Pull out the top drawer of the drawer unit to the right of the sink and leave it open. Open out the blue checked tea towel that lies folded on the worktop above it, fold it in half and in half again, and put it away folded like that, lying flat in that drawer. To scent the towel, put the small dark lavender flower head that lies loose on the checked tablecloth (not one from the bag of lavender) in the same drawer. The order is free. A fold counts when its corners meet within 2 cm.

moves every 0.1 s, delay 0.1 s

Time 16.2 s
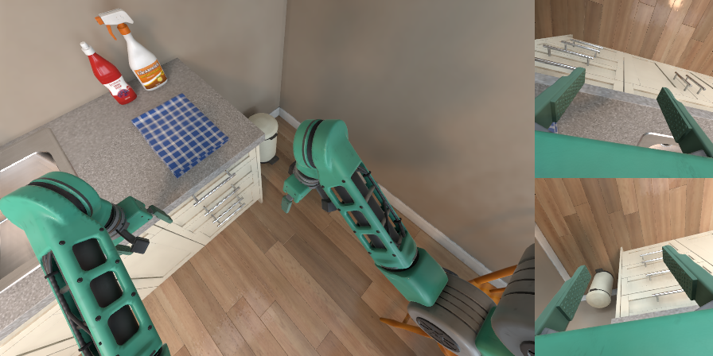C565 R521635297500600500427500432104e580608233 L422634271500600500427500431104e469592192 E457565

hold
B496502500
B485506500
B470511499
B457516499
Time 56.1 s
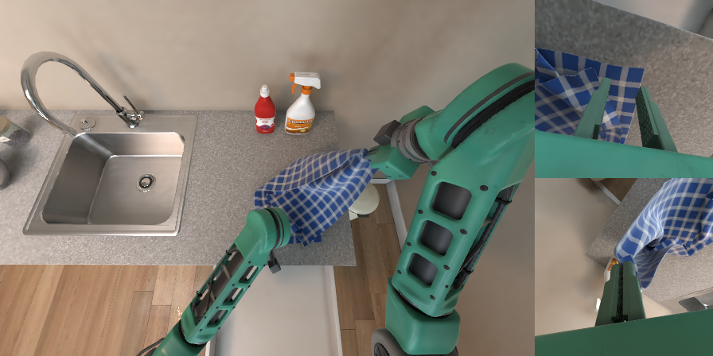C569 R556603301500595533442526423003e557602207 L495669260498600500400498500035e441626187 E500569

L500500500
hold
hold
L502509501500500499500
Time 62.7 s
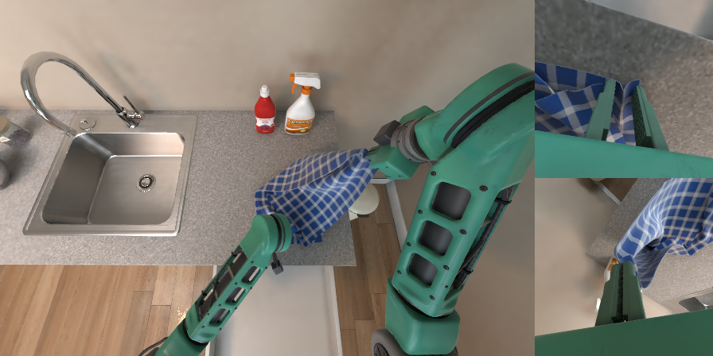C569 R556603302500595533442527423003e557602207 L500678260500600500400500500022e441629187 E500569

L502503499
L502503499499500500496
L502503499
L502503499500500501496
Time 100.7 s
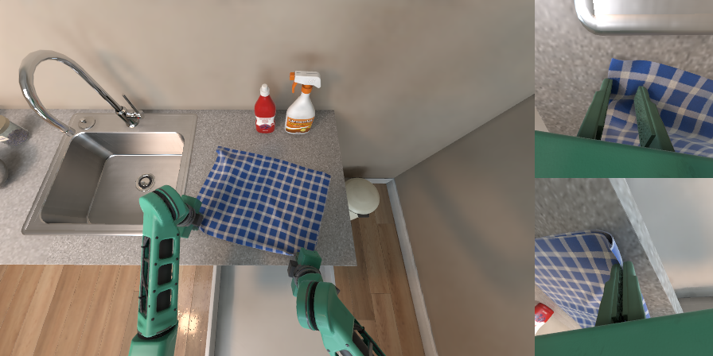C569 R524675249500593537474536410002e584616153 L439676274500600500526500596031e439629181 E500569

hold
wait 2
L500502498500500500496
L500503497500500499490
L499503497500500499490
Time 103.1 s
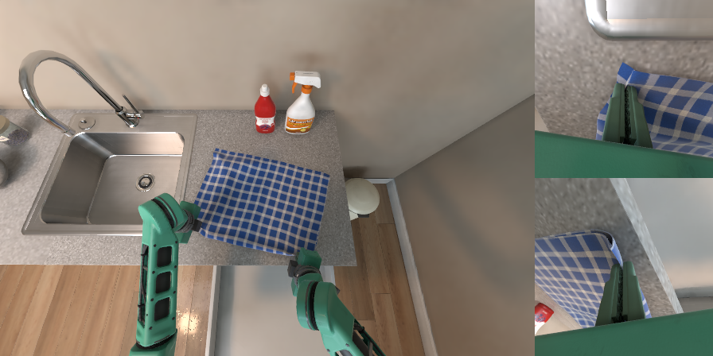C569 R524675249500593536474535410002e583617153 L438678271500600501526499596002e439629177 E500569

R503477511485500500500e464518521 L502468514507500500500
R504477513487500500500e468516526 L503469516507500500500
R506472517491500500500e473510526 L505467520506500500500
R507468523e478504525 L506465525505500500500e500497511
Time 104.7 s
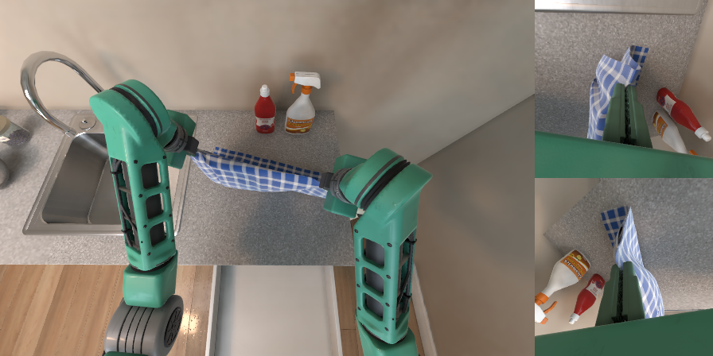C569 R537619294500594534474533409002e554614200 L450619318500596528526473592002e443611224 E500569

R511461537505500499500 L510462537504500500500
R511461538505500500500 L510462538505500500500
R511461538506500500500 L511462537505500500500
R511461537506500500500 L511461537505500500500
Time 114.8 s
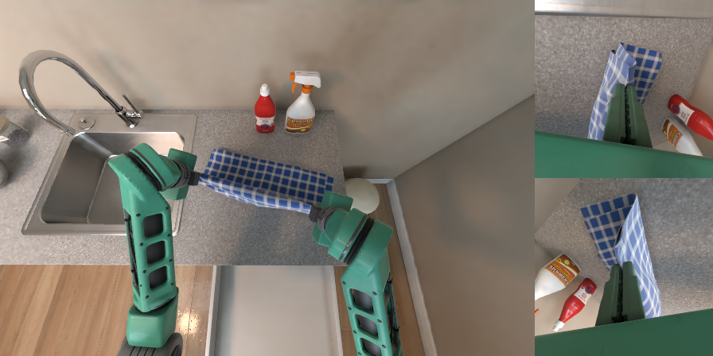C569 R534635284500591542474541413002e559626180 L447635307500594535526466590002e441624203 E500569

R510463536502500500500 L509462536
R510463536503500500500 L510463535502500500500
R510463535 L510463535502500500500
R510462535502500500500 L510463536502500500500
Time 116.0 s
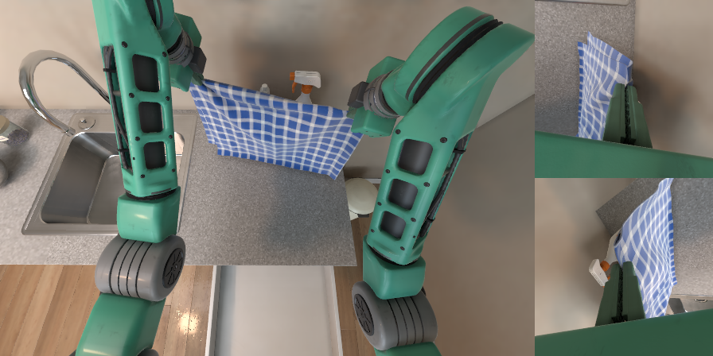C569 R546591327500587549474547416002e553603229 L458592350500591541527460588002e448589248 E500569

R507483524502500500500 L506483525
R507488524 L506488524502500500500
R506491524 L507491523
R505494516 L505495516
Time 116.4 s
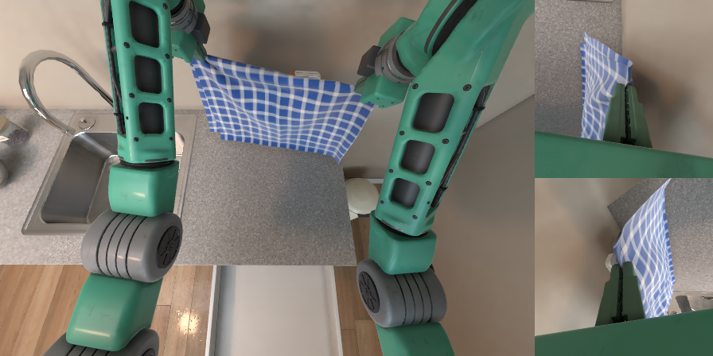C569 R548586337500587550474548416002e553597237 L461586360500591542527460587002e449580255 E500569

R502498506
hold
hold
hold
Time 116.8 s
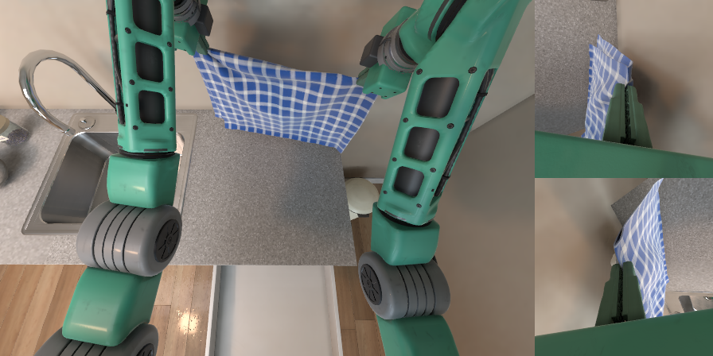C569 R549585338500587550474548416002e554596238 L461586362500591542527459587002e450578256 E500569

hold
hold
hold
hold
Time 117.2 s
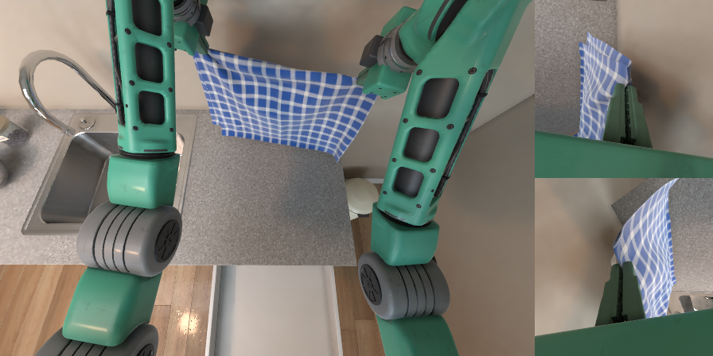C569 R549585338500586550474548416002e554596238 L461586362500590543527459587002e450578256 E500569

hold
hold
hold
hold
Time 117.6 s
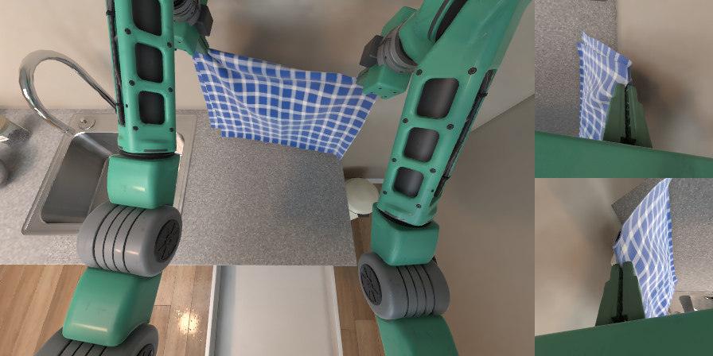C569 R549585338500586550474548416002e554596238 L461586362500590543527459587002e450578255 E500569

hold
hold
hold
hold
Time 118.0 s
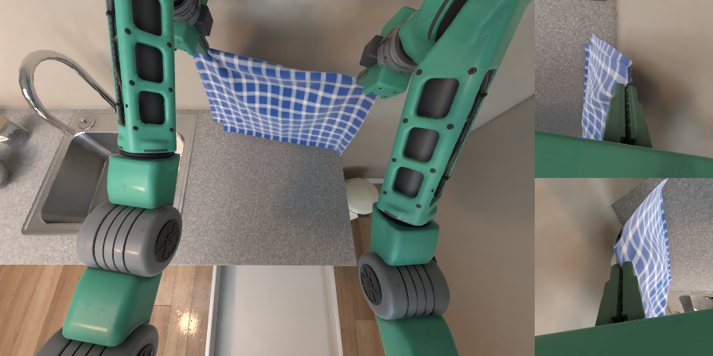C569 R549585338500586550474548416002e554596238 L461586362500590543527459587002e450578255 E500569

hold
hold
hold
hold
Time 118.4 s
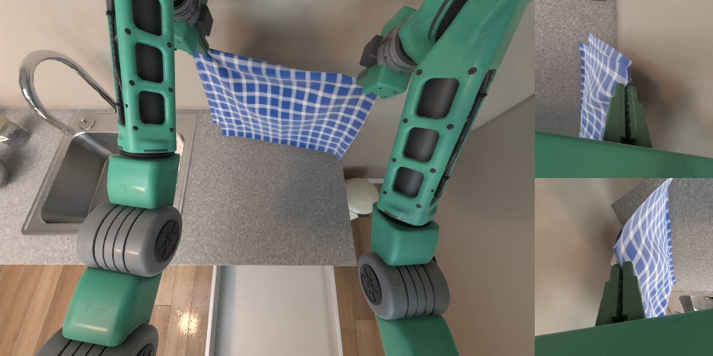C569 R549585338500586550474548416002e554596238 L461586362500590543527459587002e450578256 E500569

hold
hold
hold
hold
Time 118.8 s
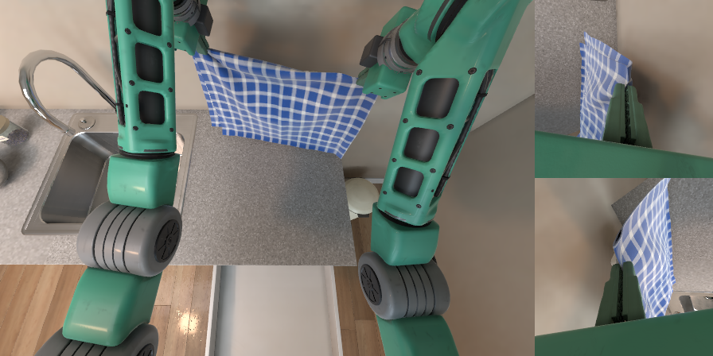C569 R549585338500586550474548416002e554596238 L461586362500590543527459587002e450578255 E500569

hold
hold
hold
hold
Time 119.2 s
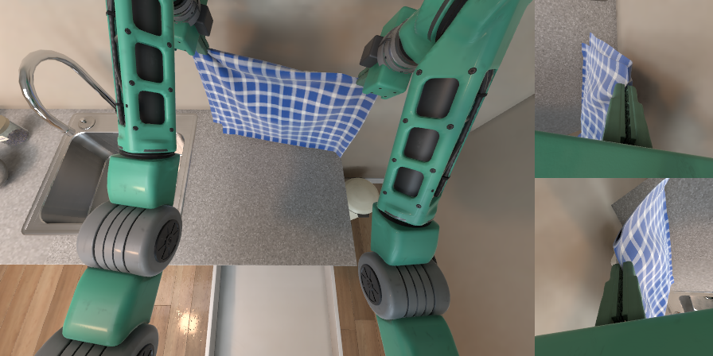C569 R549585338500586550474548416002e554596238 L461586362500590543527459587002e450578256 E500569

hold
hold
hold
hold
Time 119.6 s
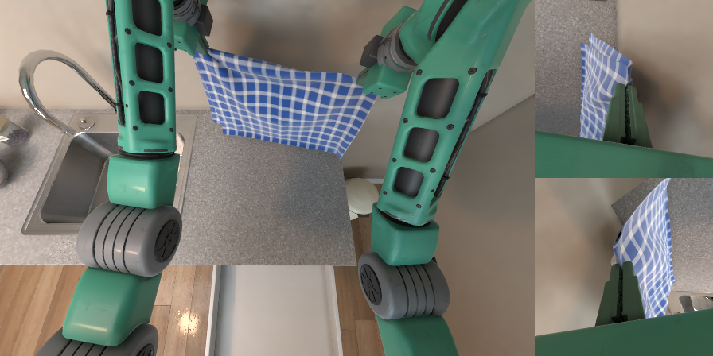C569 R549585338500586550474548416002e554596238 L461586362500590543527459587002e450578255 E500569

hold
hold
hold
R500497500 L500497500
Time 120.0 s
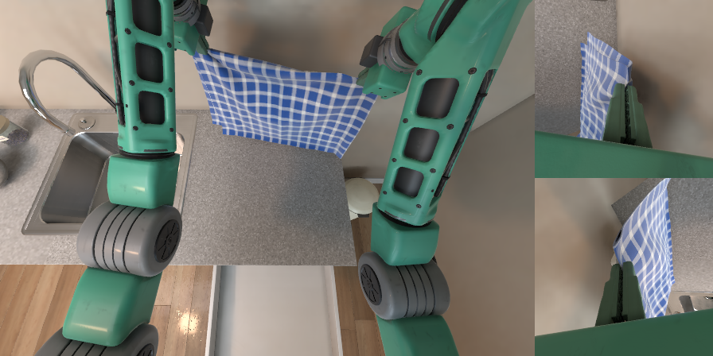C569 R549585338500586550474548416002e554596238 L461586362500590543527459587002e450578255 E500569

R500491500e500490499 L500492500e500490500
R500484500e500482499 L500484500e500482500
R500477500e500475499 L500477500e500475500
R500474500e500474501 L500474500e500473501
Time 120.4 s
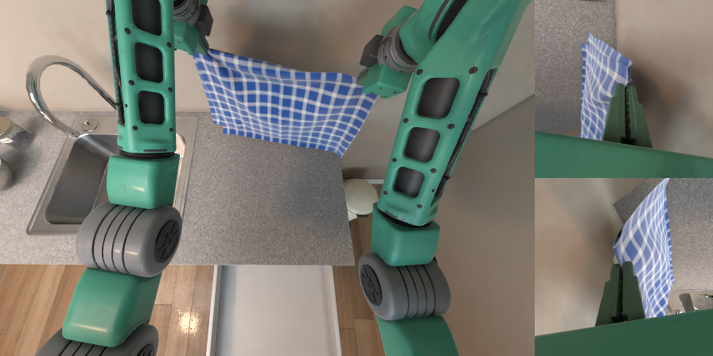C569 R549586338500587550474548416002e554596238 L461586362500591542527459587002e450578255 E500569

R500468500e500470503 L500468500e500470502
R500471500e500472502 L500470501e500472502
R500475500e500474501 L500475500e500475501
R500477500e500476500 L500479499e500476500
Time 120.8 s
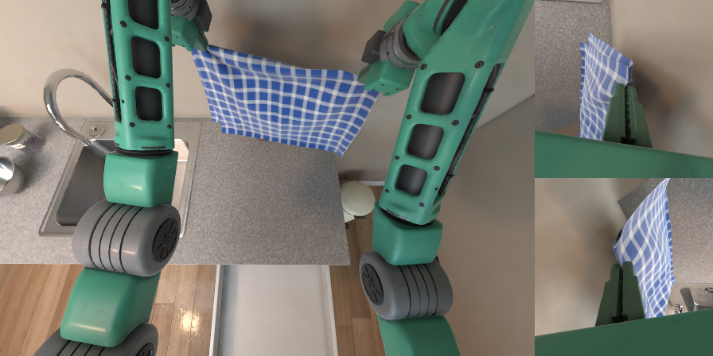C569 R549584338500587550474548416002e554595238 L461584362500591542527459587002e450577256 E500569

R500476500e500475500 L500476500e500476500
R500476500e500476500 L500476500e500476501
R500477500e500477501 L500477500e500477501
R500478500e500478501 L500479500e500478501
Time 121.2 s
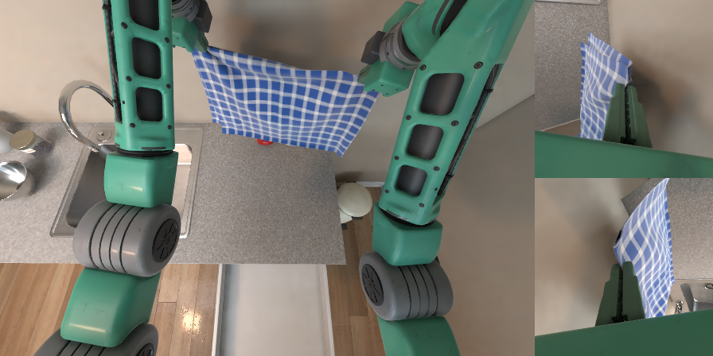C569 R549584338500587550474548416002e554594238 L461584362500591542527459587002e450577256 E500569

R500483500e500481499 L500482500e500481500
R500490500e500487498 L500490500e500487499
Le500494499
hold
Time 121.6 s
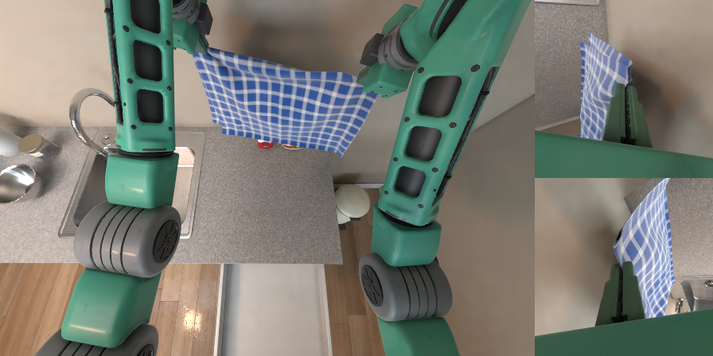C569 R549585338500586550474548417002e554595238 L461586362500591542527459587002e450578255 E500569

hold
hold
hold
hold
R496504488499499499500 L494504483500498499500
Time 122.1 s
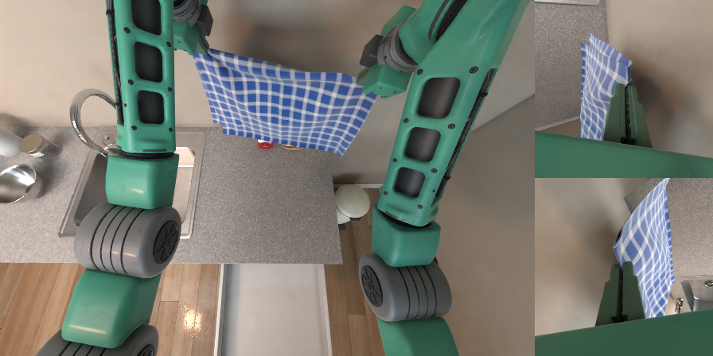C569 R549585338500586550474548417002e554595238 L461586362500591542527459587002e450578255 E500569

R492509476498497498500 L488508465499496498500
R489513467498497498500 L485513454499496498500
R488511469498497498500 L485511456500496498500
R488510469498496498500 L485511456499496499500
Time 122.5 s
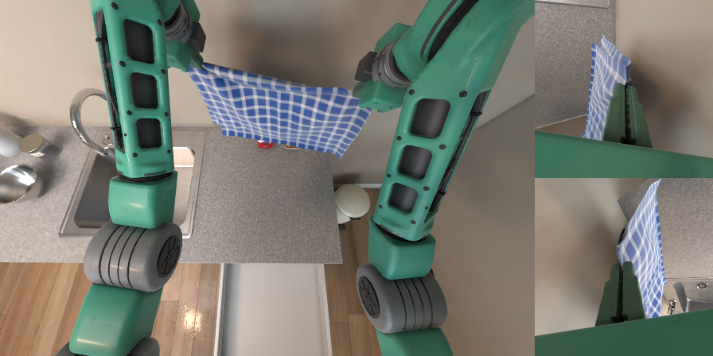C569 R545589329500587549478547415002e552600230 L457589349500590543522458588002e447590245 E500569

R489511469498496498500 L486511456499496499500
R491512468498496498500 L488512455499496498500
R492514468497497498500 L489514454498496498500
R494514468497497498500 L491514455498496498500
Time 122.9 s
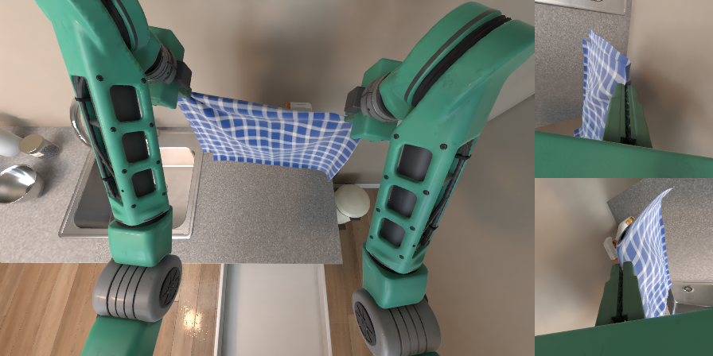C569 R541593316500588547484546413002e552605219 L452593331500591542516458589002e444601232 E500569

R495514468497497498500 L493514455498497499500e495516462
R497515466498497498500e501505482 L495515454498497499500e495512455
R498516466498496498500 L497516454498497499500e496509452
R499517466498496498500 L498517455498496498500e496508452
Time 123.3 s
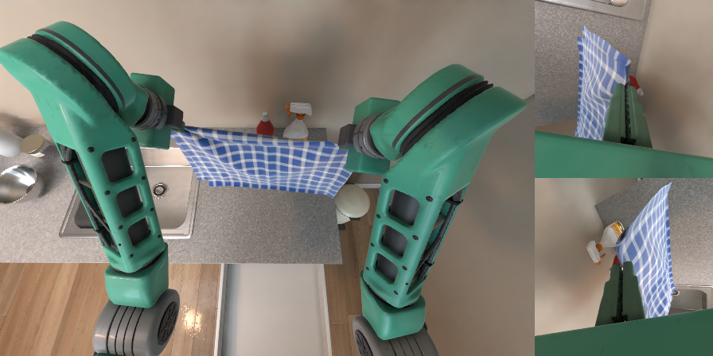C569 R539600303500590543489543411002e553611208 L449600312500591541511459591002e442607215 E500569

R500517466497497498500 L499516455498496498500e496509453
R500516467497497498500 L499516455498497499500
R500517467497497499500 L500517455498497499500
R500517465497497499500 L500517455498497499500e495508452
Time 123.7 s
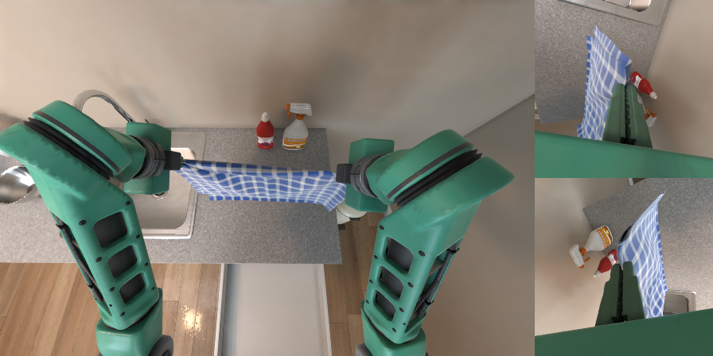C569 R539607289500591541494541409002e555615195 L449607294500592540506461592002e441612196 E500569

R500516466497497499500 L500517455498497499500e494506452
R500515467498498499500e511498459 L500515457498497499500e494507455
R500514468498498499500 L500514460e495508460
R500511468498499499500 L500512463498499499500
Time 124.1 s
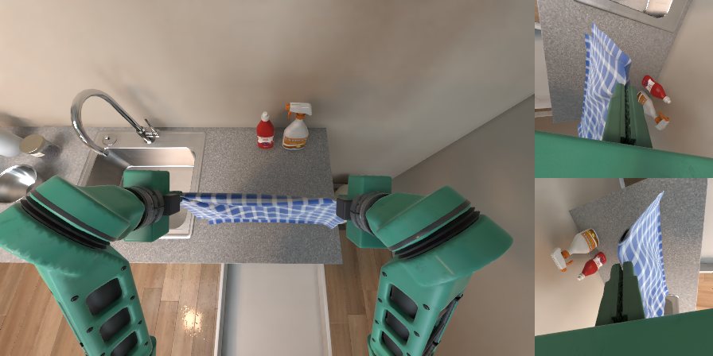C569 R539613275500592538498538408002e559615179 L449612277500592538501462592002e438615178 E500569

R500511469498499499500 L499513465498499500500
R500510468 L500510466
R500511467 L500510466
R500509471499500500500 L500508471498500500500
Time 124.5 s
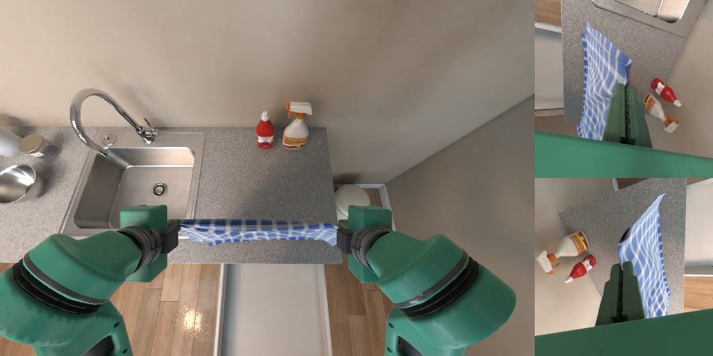C569 R539616262500593537500537407002e564617167 L449616262500593537500463593002e435616163 E500569

R500507477 L500507477
R500505481499500500500 L500505481
R500504482 L500505482
R500502489 L500503488
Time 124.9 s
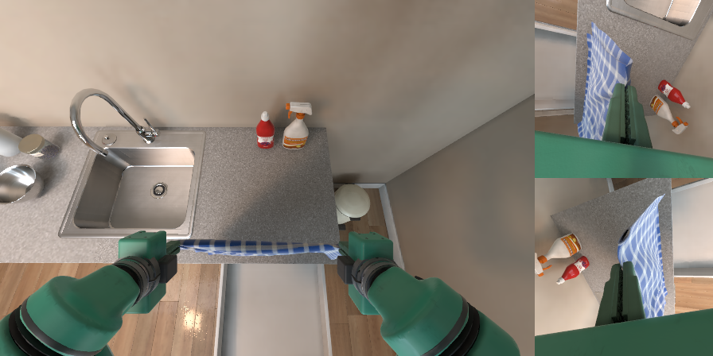C569 R539619252500593536500536407002e568617159 L449619253500593536500464593002e433616154 E500569

L500501496500500500500
Re500499500 Le501507505
hold
L500500500
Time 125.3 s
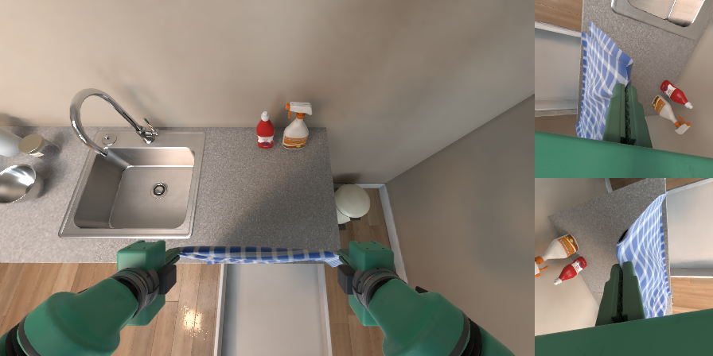C569 R539619250500593536500536407002e569616158 L449619251500593536500464593002e433617154 E500569

hold
hold
hold
hold
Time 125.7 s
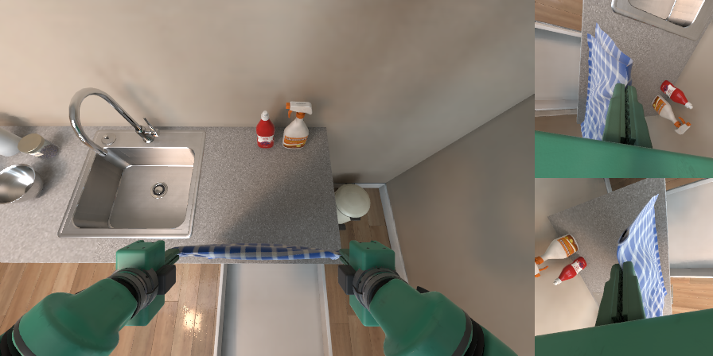C569 R539619250500593536500536407002e569616158 L449619251500593536500464593002e433617154 E500569

R500508507499500500500 L499509507498500500500
R500517514497500500500 L499517515497500500500
R501521519496500500500 L499521520497500500500
R501520520496500500500 L499521520497500500500
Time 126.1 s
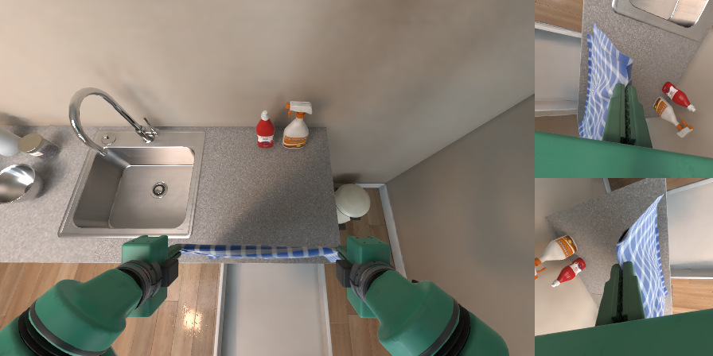C569 R539623254500594533500533406002e566618162 L448623255500594533500467594002e435619159 E500569

R500521522496500500500 L499522521496500500500
R500522524496500500500 L499522524496500500500
R500523526496500500500 L500523526496500500500
R500523526496500500500 L500524526496500500500
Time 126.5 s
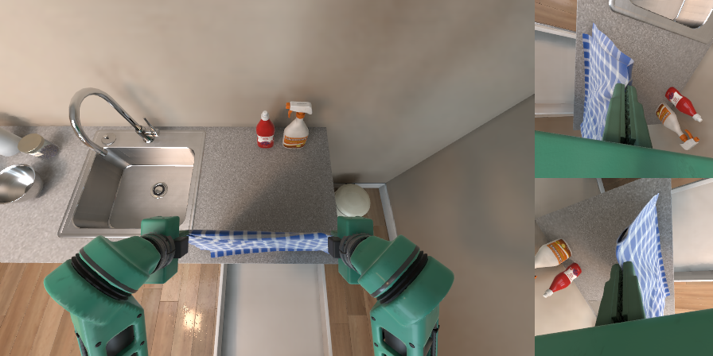C569 R539632263500596527499527404002e562621170 L448632264500596528500472596002e437622168 E500569

R500524526496500500500 L500524526496500500500
R500524525496500500500 L500524526496500500500
R501527527496500500500 L500526527496500500500
R501528529497500500500 L500529528496500500500
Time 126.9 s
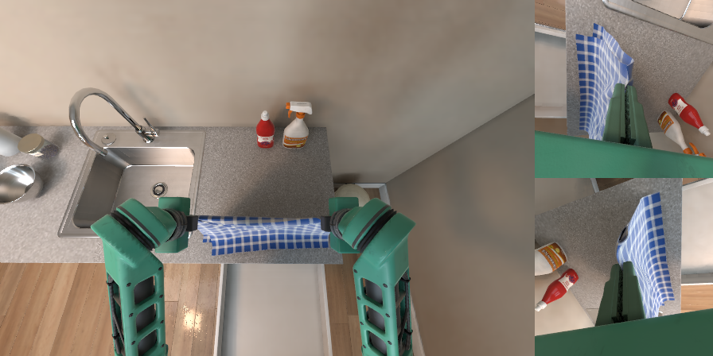C569 R539642274501598521499521402002e559624180 L448642274500598521500479598002e439625179 E500569

R501531529496500500500 L500531528496500500500
R500531529496500500500 L500531529496500500500
R500531529496500500500 L500531529496500500500
R500531529497500500500 L500531529497500500500
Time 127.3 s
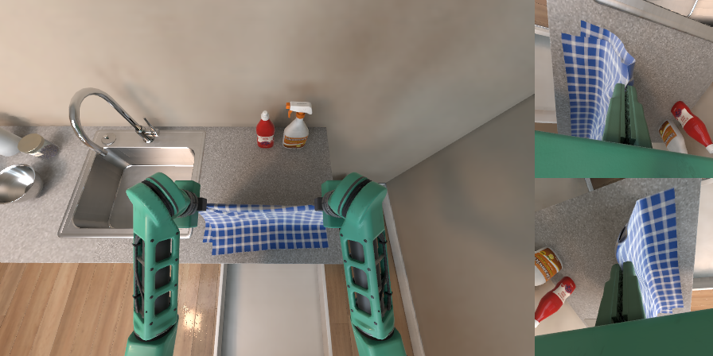C569 R539655286501599515500515401002e556626191 L448655286500599515500485599002e440627190 E500569

R500531528497500500500 L500531528497500500500
R500532528496500500500 L500532528496500500500
R500531529496500500500 L500531529496500500500
R500532528497500500500 L500531529497500500500
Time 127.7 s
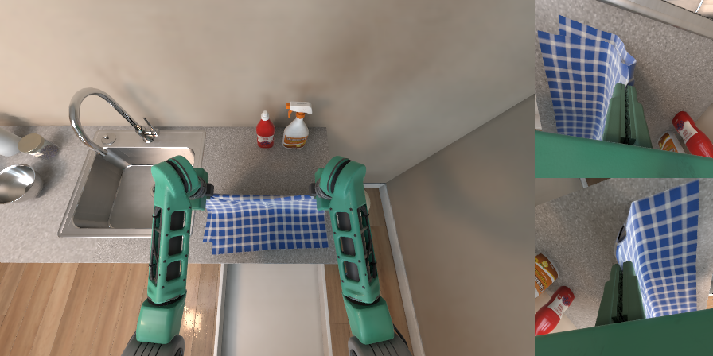C569 R539668297501600509500509400002e554627203 L448668297500600509500491600002e441628202 E500569

R500532528497500501500 L500531528498500500500
R501533527497500500500 L500532527498500500500
R501532529498500500500 L500533528498500500500
R500533528498500500500 L500533528498500500500
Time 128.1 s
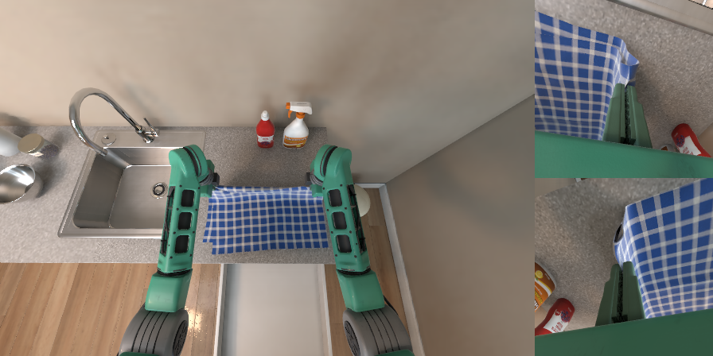C569 R540681309501600504500504400002e553626215 L448681309500600504500496600002e441627214 E500569

R500533528 L500533528498500500500
R500533527499500500500 L500533528498500500500
R500530526499500500500 L500530527
R500527525499500500500e497480533 L500527525499500500500
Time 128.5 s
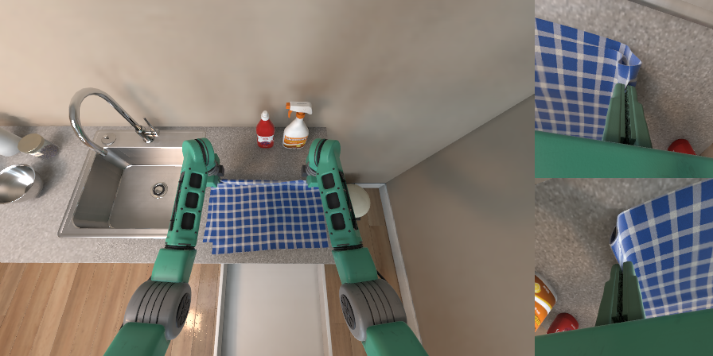C569 R540694320500600501500501400002e552622228 L448695320500600500501500600002e442622228 E500569

R500522523 L500522523
R500518521500500500500 L500517521
R500515520 L500515519
R500512519 L500513519
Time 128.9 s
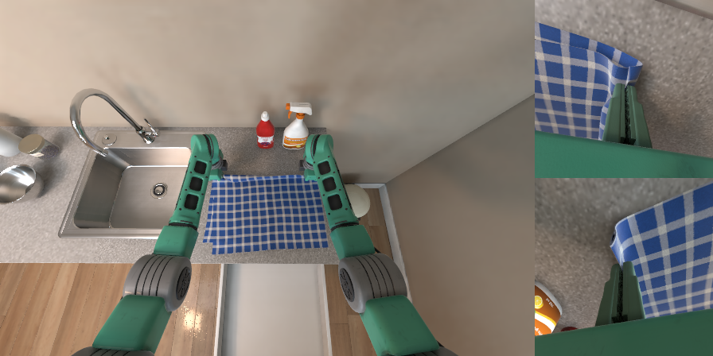C569 R540704329500600499500499400002e551613241 L448704329500600499501501600002e443615240 E500569

R500506513 L500507513
L500502505
R500502499
hold
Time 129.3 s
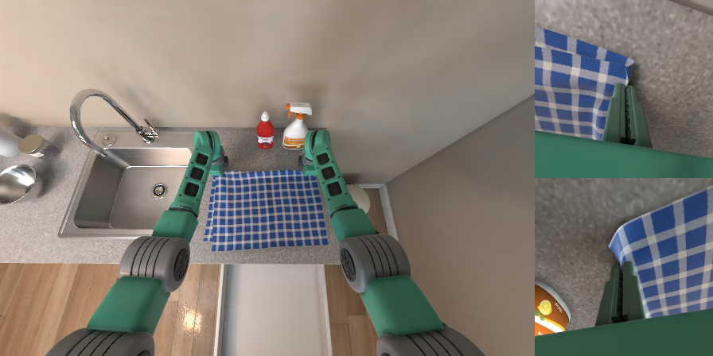C569 R540706333500600499500499400002e550609245 L448706333500600500501500600002e443611245 E500569

hold
hold
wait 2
R500499501500500500534 L500499501500500500534
R500498501 L500498502
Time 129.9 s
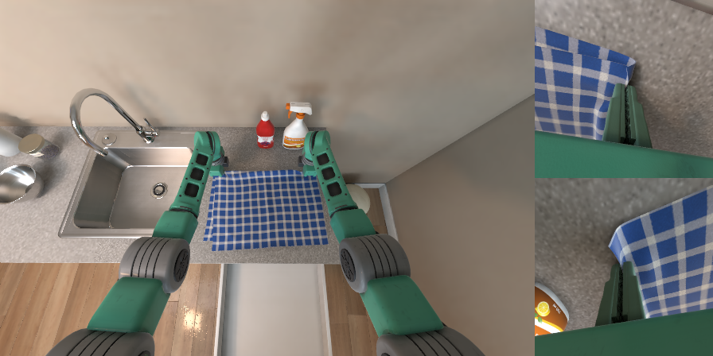C569 R540706333500600500500500400002e550609246 L448706333500600500501500600002e443611245 E500569

R500497502 L500497502
L500497502
R500498502 L500497502
R500498502 L500497503
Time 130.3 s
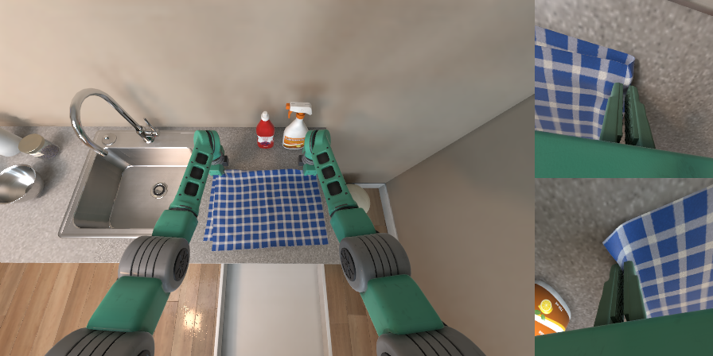C569 R540705334500600500500500400011e550609246 L448705334500600500501500600014e443610245 E500569

L500497504
R500498502 L500496506
R500497506 L500492510
R500493511500500500508 L500486513500498500508
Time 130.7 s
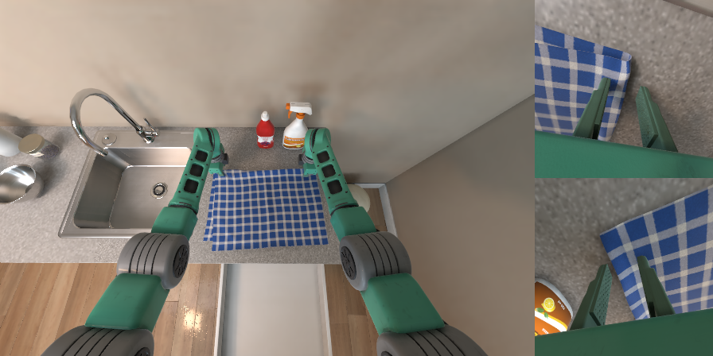C569 R540704335500600500500500400036e550607248 L448704336500600500501500600036e443607248 E500569

R500487513 L500473508500492500500
R500481509 L500466494500485500500
R501475499 L501472475500479500500e499537462
R502470489 L502483462499475500500
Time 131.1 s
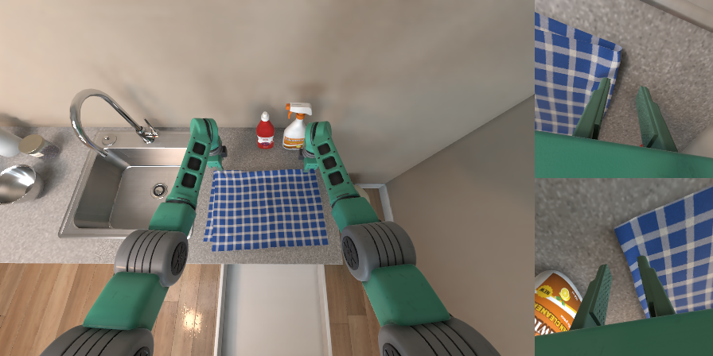C569 R540698339500600500500500400038e550604249 L448693337500600500486500599039e443612242 E500569

R506476473500499500500e506537459 L503494454499474500500
R509486459e507544450 L503499450499474500500
R512496450 L504502448499473500500
R512499448500499500500 L504502447499473500500
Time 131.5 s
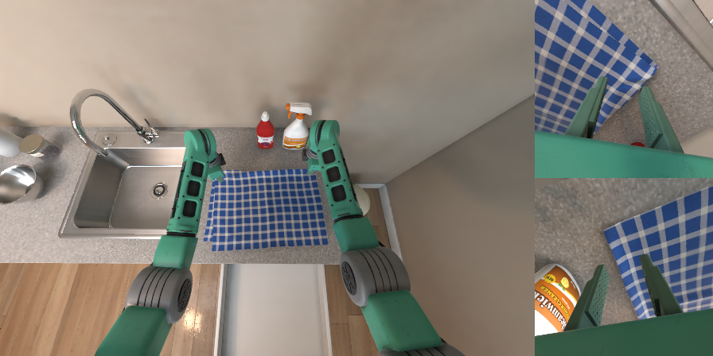C569 R542690327500600500501500400045e553620231 L450690319500600500452500588044e442626222 E500569

R513502448 L504501449500473500500
R513502448499499500500 L503502448500473500500
R513502448 L503502448499473500500
R513501448499499500500 L503502448499473500500
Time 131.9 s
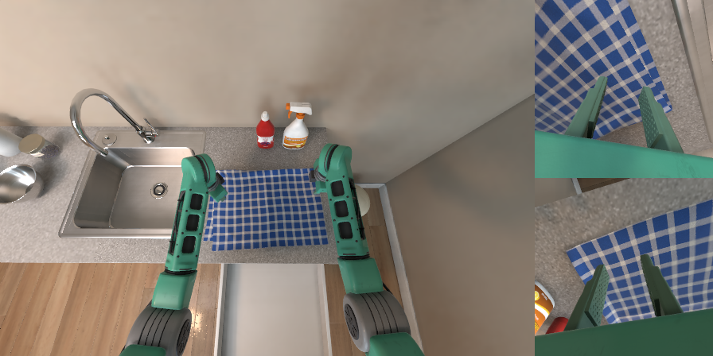C569 R547690306500600500502500400045e555629209 L451690298500600501423500564044e441633201 E500569

R513503447 L504501449499473500500
R512503448499499500500 L504502449499473500500
R511505449500498499500 L503503449499474500500
R509507449 L502506448500474500500
